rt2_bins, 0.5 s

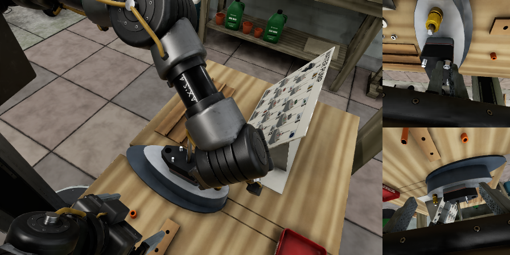R 469 -9 992, 17 56 -81, -96 29 0, 110. L 545 159 947, -43 20 -88, -42 -91 0, 12. Base. Camera 602 -128 1468, -18 61 -77, 94 34 5

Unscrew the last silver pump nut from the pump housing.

0 128 128 128 128 128 128 0 128 127 127 128 128 204 255 128 128 128
